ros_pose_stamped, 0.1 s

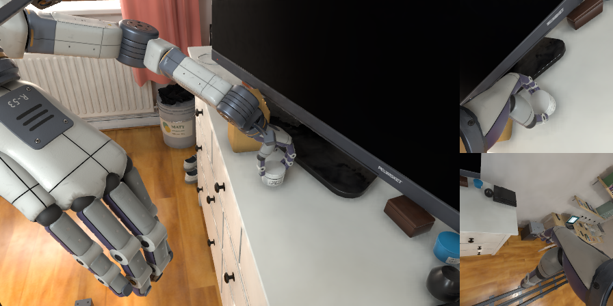R 607 -84 388, 0 0 -100, 100 0 0, 96, tips 15 -12 123, 21 106 124, 4 106 125, -13 107 122, -28 104 102. L 627 483 44, 1 0 -100, -63 -77 -1, 52, tips 17 -12 124, 24 -79 125, 6 -78 125, -10 -43 56, -22 -42 51. Camera 783 -237 634, -29 74 -60, 93 38 3
right_pose: {position: {x: 0.6073, y: -0.0837, z: 0.3876}, orientation: {x: -0.707, y: -0.707, z: -0.001, w: 0.000}}
right_gripper: {position: 0.0960}
right_thumb: {thumb_x: 0.0150, thumb_y: -0.0119, thumb_z: 0.1231}
right_index: {index_x: 0.0211, index_y: 0.1056, index_z: 0.1242}
right_middle: {middle_x: 0.0040, middle_y: 0.1062, middle_z: 0.1253}
right_ring: {ring_x: -0.0125, ring_y: 0.1067, ring_z: 0.1216}
right_little: {little_x: -0.0281, little_y: 0.1044, little_z: 0.1022}
left_pose: {position: {x: 0.6271, y: 0.4827, z: 0.0438}, orientation: {x: -0.941, y: 0.337, z: -0.002, w: 0.002}}
left_gripper: {position: 0.0519}
left_thumb: {thumb_x: 0.0167, thumb_y: -0.0117, thumb_z: 0.1244}
left_index: {index_x: 0.0239, index_y: -0.0790, index_z: 0.1252}
left_middle: {middle_x: 0.0060, middle_y: -0.0782, middle_z: 0.1250}
left_ring: {ring_x: -0.0103, ring_y: -0.0426, ring_z: 0.0555}
left_little: {little_x: -0.0221, little_y: -0.0419, little_z: 0.0508}

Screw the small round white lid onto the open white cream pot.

right_pose: {position: {x: 0.6094, y: -0.0824, z: 0.3869}, orientation: {x: -0.707, y: -0.707, z: 0.000, w: 0.000}}
left_pose: {position: {x: 0.6258, y: 0.4825, z: 0.0347}, orientation: {x: -0.831, y: 0.556, z: 0.000, w: -0.003}}
left_gripper: {position: 0.0370}
left_thumb: {thumb_x: 0.0175, thumb_y: -0.0536, thumb_z: 0.1124}
left_index: {index_x: 0.0219, index_y: -0.0564, index_z: 0.1206}
left_middle: {middle_x: 0.0052, middle_y: -0.0577, middle_z: 0.1185}
left_ring: {ring_x: -0.0107, ring_y: -0.0421, ring_z: 0.0560}
left_little: {little_x: -0.0216, little_y: -0.0415, little_z: 0.0513}
